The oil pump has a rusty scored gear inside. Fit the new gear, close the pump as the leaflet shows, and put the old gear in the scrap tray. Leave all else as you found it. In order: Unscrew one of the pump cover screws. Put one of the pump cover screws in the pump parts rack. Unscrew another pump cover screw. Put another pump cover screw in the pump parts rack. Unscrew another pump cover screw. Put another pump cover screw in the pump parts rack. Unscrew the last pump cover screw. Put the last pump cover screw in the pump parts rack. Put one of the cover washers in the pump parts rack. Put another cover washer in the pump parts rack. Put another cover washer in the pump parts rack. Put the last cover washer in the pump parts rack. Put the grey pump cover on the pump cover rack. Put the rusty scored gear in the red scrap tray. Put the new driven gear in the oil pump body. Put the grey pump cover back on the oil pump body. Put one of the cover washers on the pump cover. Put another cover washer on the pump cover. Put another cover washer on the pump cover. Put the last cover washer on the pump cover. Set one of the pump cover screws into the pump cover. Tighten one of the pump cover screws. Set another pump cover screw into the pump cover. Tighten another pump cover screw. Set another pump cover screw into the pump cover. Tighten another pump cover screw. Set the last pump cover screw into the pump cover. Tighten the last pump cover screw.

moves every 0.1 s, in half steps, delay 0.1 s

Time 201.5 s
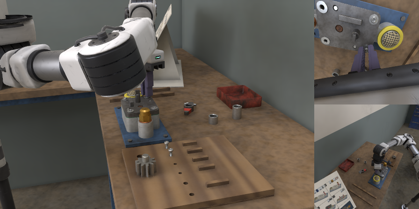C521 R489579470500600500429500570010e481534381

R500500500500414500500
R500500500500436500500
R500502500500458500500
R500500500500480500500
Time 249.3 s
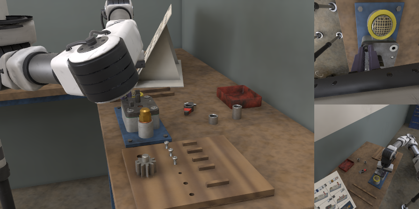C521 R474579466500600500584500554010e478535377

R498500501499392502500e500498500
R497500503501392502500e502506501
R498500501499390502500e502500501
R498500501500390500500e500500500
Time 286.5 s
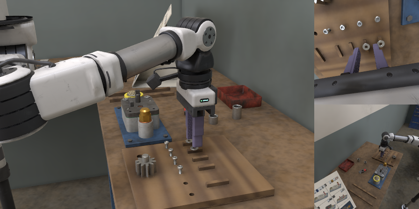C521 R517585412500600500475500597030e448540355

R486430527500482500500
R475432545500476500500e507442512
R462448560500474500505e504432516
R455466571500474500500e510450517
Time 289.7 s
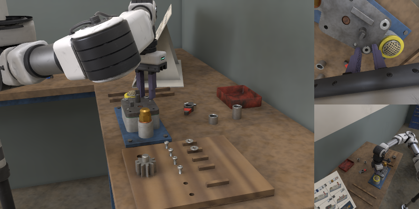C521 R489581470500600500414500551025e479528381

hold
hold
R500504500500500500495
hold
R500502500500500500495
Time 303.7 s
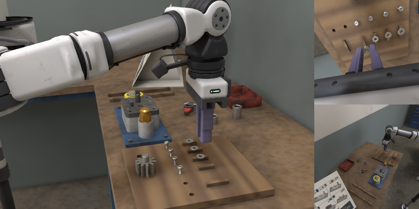C521 R521578395500600500480500598017e442533354

R502550499
R499538502
R499522502
R500510500
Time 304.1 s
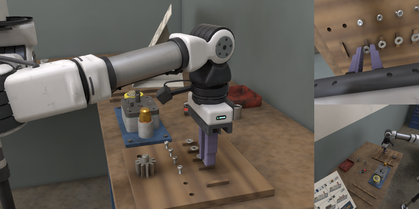C521 R522589394500600500475500597017e442539353

hold
hold
R500500500
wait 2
R500502500
R500504500
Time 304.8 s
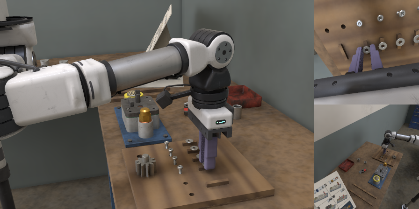C521 R522590394500600500475500597017e442540353

R500504500
R498504499
hold
hold
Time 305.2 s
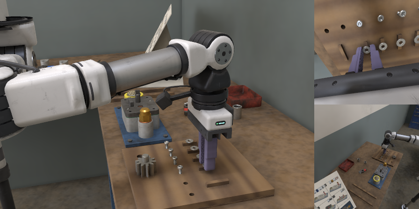C521 R522591394500600500475500597017e442540353

hold
R500502500500500500514
R500502500500500500508
hold
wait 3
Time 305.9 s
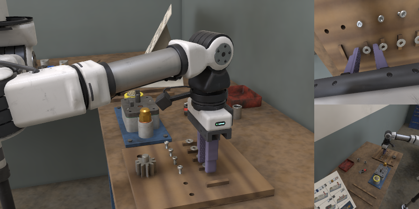C521 R522591394500600500475500597025e442540353

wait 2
R499494502
R499486502
R500474500
R501466498
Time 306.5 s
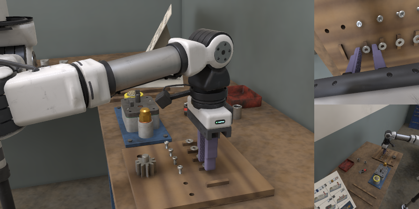C521 R522589394500600500475500597025e442539353

R500466500
R499472502
R500484500
hold
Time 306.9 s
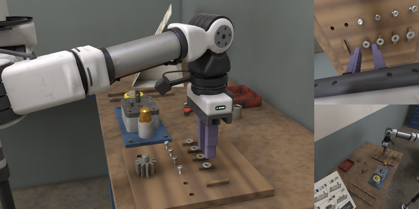C521 R522583394500600500475500597025e442536353

hold
hold
R499488504500506500540
R495472509500514500540
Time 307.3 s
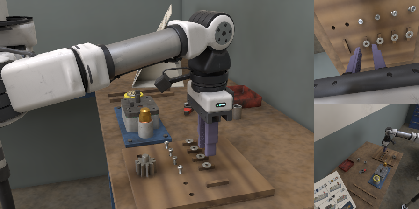C521 R522582394500600500475500597025e442536353

R491458516500524500540
R485452523500532500540
R479454531500536500540
R472462540500536500540
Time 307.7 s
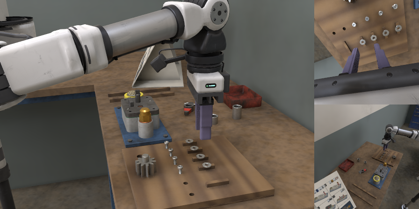C521 R519572399500600500498500600049e442529354

R469472545500536500540
R468480547500536500539
R468484547500536500500
R468488549502536501500
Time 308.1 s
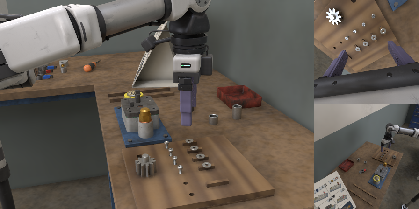C521 R513567407500600499521501598100e441525355

R467490551502536501500
R467492551500536500500
R467490551500536500500
R467490551502534501500
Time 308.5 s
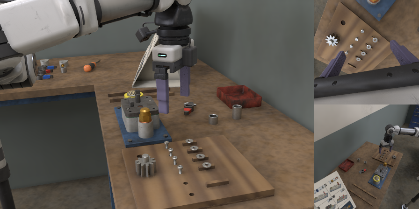C521 R506565418500600499546501589103e441519357

R467490551502534501500
R468492553500536500500e513480512
R468494555500536500500e524494511
R466498555502536501500e523494513
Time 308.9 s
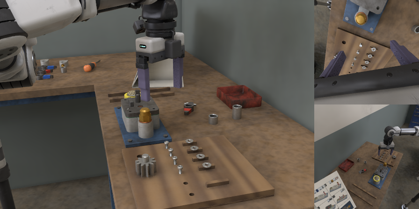C521 R499563431501600499570500572103e444514360

R467500553501536502500e530502512
R468498553500536500500e533500517
R470500554500536500500e532496519
R469500552500536500500e536500520
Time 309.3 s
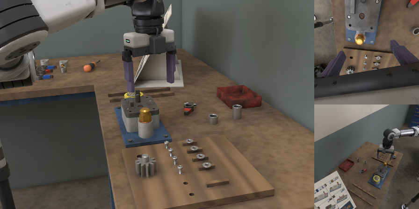C521 R493563441500600499584500554103e449513362

R471502552502536501500e533494522
R471510552502534501500e537500523
R472522548500528500500e542512522
R478534542500520500500e538512521
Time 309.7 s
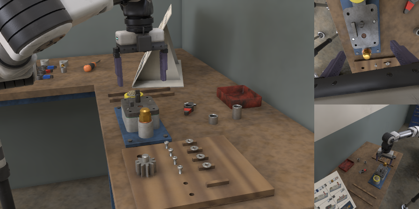C521 R486565454500600499596500529103e459513368

R486546527
R492554514
R496550505
R499540502
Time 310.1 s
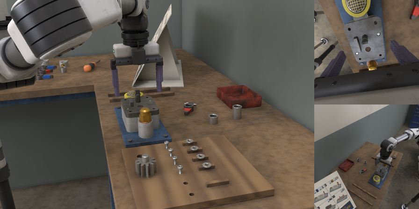C521 R484576457500600499597500525103e463516370

R502526501
R501514498
hold
hold
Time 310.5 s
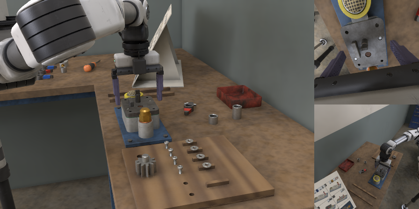C521 R484579457500600500597500525103e464517370

R500500500
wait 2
R500504500
R500510500
R500512500
R500512500
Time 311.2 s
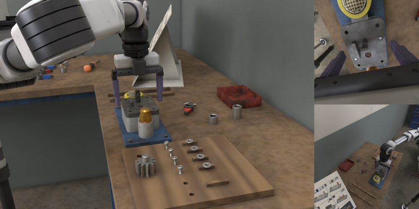C521 R484580457500600500597500525103e464518370

R500510500
R500510500
hold
hold
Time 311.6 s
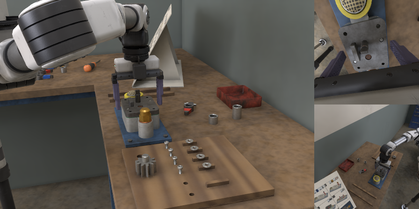C521 R484583457500600500597500525103e464519370

hold
R500500500500500500460
R500500500500500500460
R500500500500500500460
hold
R500500500500500500460
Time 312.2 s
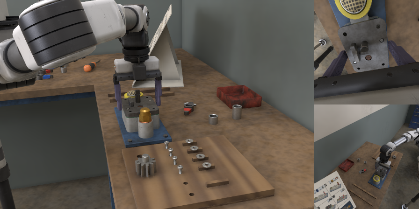C521 R484583457500600500597500525088e464519370

R500500500500500500490
R500500500500500500490
R500500500500500500490
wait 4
R500498500
R500496500
R500492500
R500490500
R500488500
R500486500
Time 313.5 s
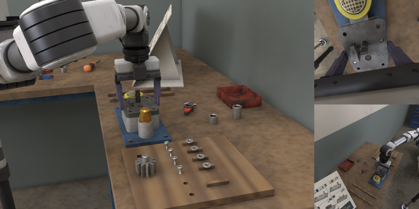C521 R484583457500600500597500525088e464519370

hold
hold
hold
R500490500
R498484499
